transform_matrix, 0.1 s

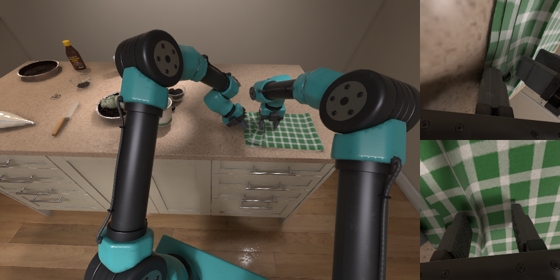R 699 -14 941, 2 -2 -100, 29 -96 3, 54. L 667 88 932, 21 -67 -71, 21 -68 71, 0. Camera 44 27 1500, 63 23 -74, 35 -94 0
right matrix: 0.956 0.292 0.016 0.699 0.292 -0.956 -0.024 -0.014 0.008 0.027 -1.000 0.941; gripper: 0.054
left matrix: 0.956 0.206 0.210 0.667 0.294 -0.677 -0.675 0.088 0.003 0.707 -0.708 0.932; gripper: 0.000

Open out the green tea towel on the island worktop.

right matrix: 0.957 0.291 0.014 0.696 0.291 -0.956 -0.021 -0.003 0.007 0.024 -1.000 0.944; gripper: 0.068
left matrix: 0.956 0.206 0.209 0.667 0.294 -0.679 -0.673 0.088 0.003 0.704 -0.710 0.930
